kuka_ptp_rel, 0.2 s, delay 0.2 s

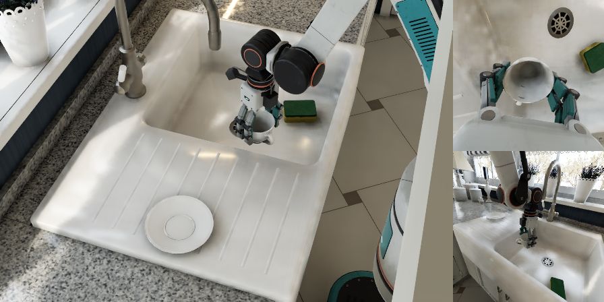R joints 17 38 158 0 90 12, 509 -149 854, 0 0 -100, -49 -87 0, 83. Torso joints 130. Camera 240 846 1948, 22 -62 -76, -95 -33 -1

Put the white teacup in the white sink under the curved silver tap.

PTP_REL {A1 -0.71, A2 5.99, A3 -0.31, A4 0.00, A5 -0.01, A6 0.71}
GRIP(73.0)
